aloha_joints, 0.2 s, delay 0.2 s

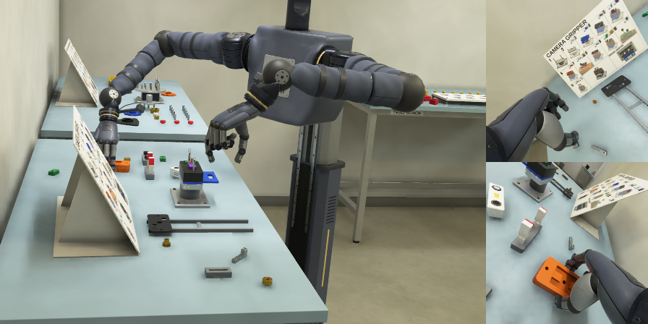R joints 74 85 -107 98 124 -34 -67, 421 -416 870, 0 0 -100, 62 79 0, 51, tips 15 13 124, 23 79 125, 6 79 125, -9 40 62, -21 40 56. L joints 90 65 -85 99 89 -58 3, 579 290 1088, 0 0 -100, -85 52 -1, 29, tips 15 -17 124, 15 -77 125, 6 -44 74, -10 -40 66, -21 -39 59. Torso joints 753. Base. Camera 1601 1382 1490, -68 -69 -27, -72 69 8
[1.569, 1.127, -1.481, 1.720, 1.551, -1.008, 0.053, 0.30, 0.015, -0.017, 0.124, 0.015, -0.077, 0.125, 0.006, -0.044, 0.074, -0.010, -0.040, 0.066, -0.021, -0.039, 0.059, 1.284, 1.491, -1.864, 1.705, 2.173, -0.589, -1.176, 0.53, 0.015, 0.013, 0.124, 0.023, 0.079, 0.125, 0.006, 0.079, 0.125, -0.009, 0.040, 0.062, -0.021, 0.040, 0.056, 0.753, 0.000, 0.000, 0.000]

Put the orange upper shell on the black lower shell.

[1.569, 1.128, -1.481, 1.721, 1.551, -1.008, 0.052, 0.30, 0.015, -0.017, 0.124, 0.015, -0.077, 0.126, 0.006, -0.044, 0.074, -0.010, -0.040, 0.066, -0.021, -0.039, 0.059, 1.300, 1.508, -1.850, 1.725, 2.145, -0.611, -1.143, 0.37, 0.016, 0.034, 0.121, 0.022, 0.068, 0.124, 0.006, 0.067, 0.123, -0.010, 0.041, 0.057, -0.021, 0.040, 0.052, 0.753, 0.000, 0.000, 0.000]
